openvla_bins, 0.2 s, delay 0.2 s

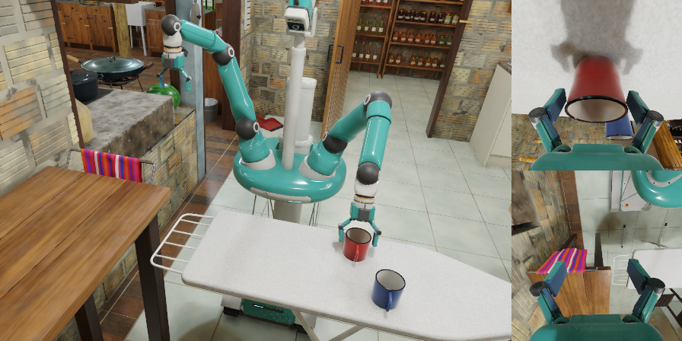R -311 -314 1467, -5 87 50, 97 16 -19, 96. L 331 238 1242, -10 98 17, 99 12 -12, 96. Camera 1737, 5 -87 -50

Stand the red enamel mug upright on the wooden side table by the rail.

128 128 128 128 128 128 255 128 128 128 128 128 128 255
